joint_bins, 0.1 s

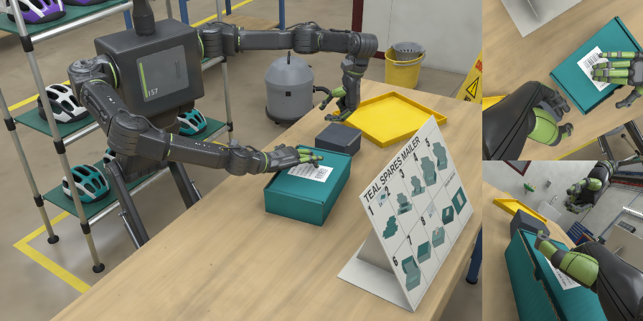R joints 84 8 -112 71 0 14 88, 518 176 924, 7 50 -86, 21 84 50, 20, tips 91 68 74, 20 99 126, 4 107 125, -13 103 123, -38 124 84. L joints 88 50 -72 66 96 -109 43, 485 325 1058, -67 -39 -63, -62 -17 76, 17, tips 15 -31 124, 24 -63 125, 7 -63 125, -10 -40 66, -21 -39 59. Torso joints 438. Base. Camera 1413 -617 1768, -69 46 -55, 59 80 -7

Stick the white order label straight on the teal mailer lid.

126 129 129 129 127 127 126 59 128 128 128 128 128 128 128 128 128 128 128 128 128 128 128 128 128 128 128 128 128 128 45 128 128 128 128 128 128 128 128 128 128 128 128 128 128 128 128 128 128 128
